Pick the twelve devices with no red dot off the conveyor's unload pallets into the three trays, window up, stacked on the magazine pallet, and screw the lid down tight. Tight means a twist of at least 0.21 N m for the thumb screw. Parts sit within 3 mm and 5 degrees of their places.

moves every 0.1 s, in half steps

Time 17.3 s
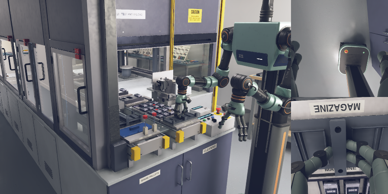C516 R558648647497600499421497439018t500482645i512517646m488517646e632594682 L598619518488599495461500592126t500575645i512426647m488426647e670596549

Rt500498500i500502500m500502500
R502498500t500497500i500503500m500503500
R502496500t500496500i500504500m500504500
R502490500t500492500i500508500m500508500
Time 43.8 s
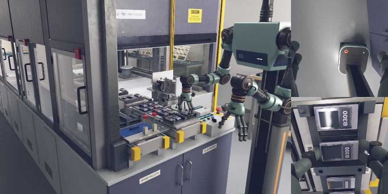C516 R567647654500600500561500421059t500462645i512538647m488538647e637591692 L598619518488599495461500592126t500575645i512426647m488426647e670596549

R502516500
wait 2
Rt500509499i500493499m500492499
R502498500t500501500i500499500m500500501
Rt500499500i500502500m500502500
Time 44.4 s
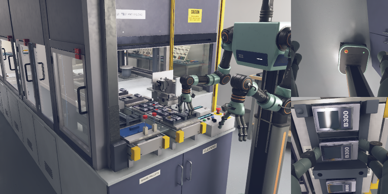C516 R567648654500600500561500421061t500461646i512538647m488539647e637591692 L598619518488599495461500592126t500575645i512426647m488426647e670596549

R502494500t500498500i500503500m500503500
R502478500t500497500i500504500m500503500
R502464500
R502472498t500498500i500502500
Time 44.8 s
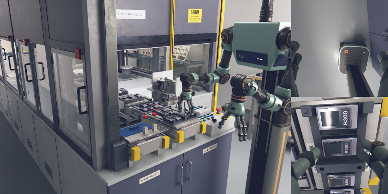C516 R567643654500600500561500421067t500458646i512542647m488541647e636590693 L598619518488599495461500592126t500575645i512426647m488426647e670596549

hold
hold
hold
R489486502500512500500t500509500i500492500m500492499
R478474505500526500500t500512500i500488500m500488499
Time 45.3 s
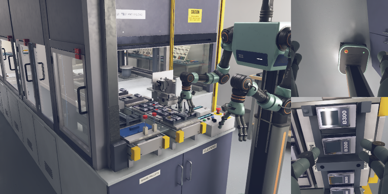C516 R567642654500600500559500419065t500459646i512541647m488540647e635590694 L598619518488599495461500592126t500575645i512426647m488426647e670596549

R465476509500534500500t500512500i500488500m500488500
R459486509500536500500i500489500m500489500
R453490508500538500500t500505499i500497499m500497499
R453490508500538500500t500503500i500497500m500497500
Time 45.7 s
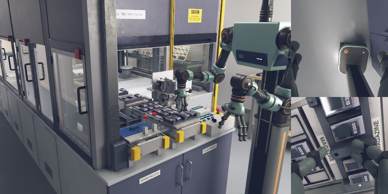C516 R558639655500600500536500407040t500471645i512528647m488527646e626589694 L598619518488599495461500592126t500575645i512426647m488426647e670596549

R455490508500536500500t500504499i500497499m500497499
R455490508500538502500t500509498i500493499m500493499
R455492510500538502500t500501500i500499500m500499500
R455492510500538500500t500506499i500496500m500496500
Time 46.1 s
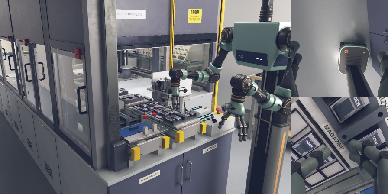C516 R548637657500600500509500400029t500477644i512524646m488523646e618588693 L598619518488599495461500592126t500575645i512426647m488426647e670596550

R455492508500538500500t500497501i500501501m500502501
R456492506500536500500
R455494508502538502500
R455494508502538502500
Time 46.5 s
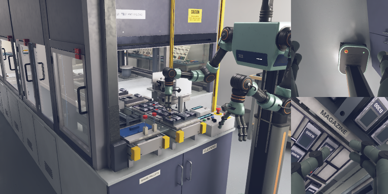C516 R538636659500600500482500402033t500475645i512524647m488524646e610587691 L598619518488599495461500592126t500575645i512426647m488426647e670596550

R455494508500538500500
R455494508500536500500
R453494510500538502500
R455494508500536502500
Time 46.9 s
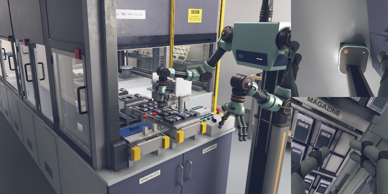C516 R527635661500600500455500411033t500474645i512525647m488525647e602585687 L598619518488599495461500592126t500575645i512426647m488426647e670597550

R457494509500536500500
R457496509502538500500
R455496508502538500500
R455496508500536502500
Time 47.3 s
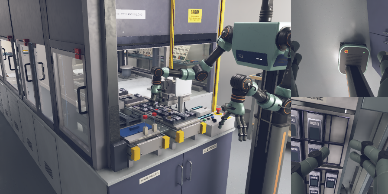C516 R517635663501600500433501426033t500474645i512525647m488525647e594582683 L598619518488599494461500592126t500575645i512426647m488426647e670597550

R457496507500530502500
R464498506500522500500
R479496503500512500500
hold
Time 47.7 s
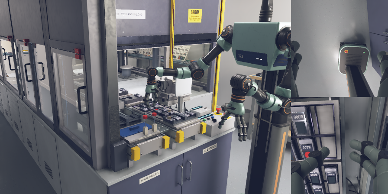C516 R509635664501600500421500439033t500474645i512525647m488525647e587578679 L598619518488599495461500592126t500575645i512426647m488426647e671597550

hold
R504498501502500502500
hold
R502498498
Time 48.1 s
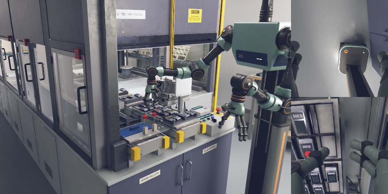C516 R509635664500600500421500439033t500474645i512525647m488525647e588578679 L598619518488599495461500592126t500575645i512426647m488426647e671597550

hold
hold
B503501500
B511503500
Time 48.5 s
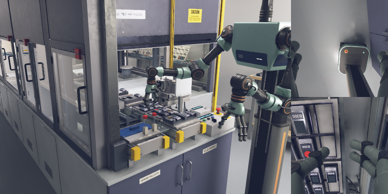C516 R509635664500600500421500439033t500474645i512525647m488525647e588578679 L598619518488599494461500592126t500575645i512426647m488426647e670597549

B523506500
B535509500
B544511501
B553513501
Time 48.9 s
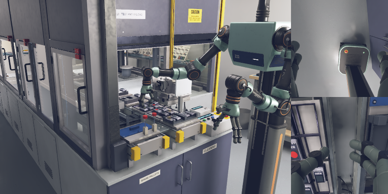C516 R499634656499600500421500439033t500474645i512525647m488525647e577578670 L588619510488599494461501592126t500575645i512426647m488426647e659596541

B558515501
B558515500
B557515500
B553513501
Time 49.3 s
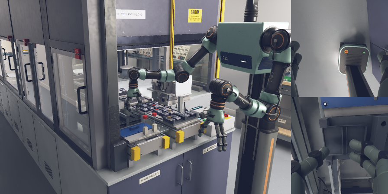C516 R477635640500600500421500439033t500474645i512525647m488525647e556578655 L566620494488599495460500592126t500575645i512426647m488426647e639597526

B546512501
B537509501
B527507500
B514503500
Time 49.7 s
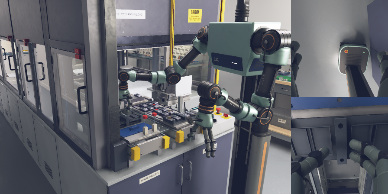C516 R463635630500600501421500439033t500474645i512525647m488525647e543578646 L553620484489599495460500592126t500575645i512426647m488426647e626597516

hold
hold
hold
hold
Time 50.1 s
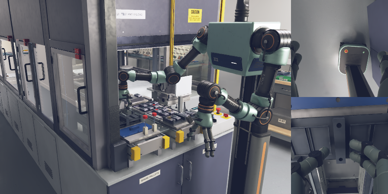C516 R464634630500600500421500439033t500474645i512525647m488525647e542578645 L553619484488599494460500592126t500575645i512426647m488426647e625597516

hold
hold
hold
hold
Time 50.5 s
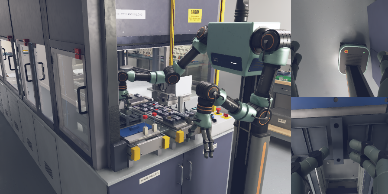C516 R463635629500600500421500439033t500474645i512525647m488525647e542578644 L552620483488599495460500592126t500575645i512426647m488426647e625596515

hold
hold
R504512501
R502528500
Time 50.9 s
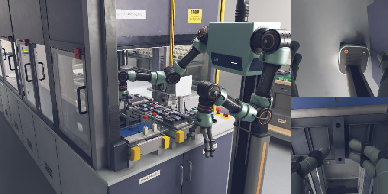C516 R463636630500600500421500439033t500474645i512525647m488525647e542578645 L553619484488599494460500592126t500575645i512426647m488426647e625597516

R502540500
R502538500
R504524501
hold
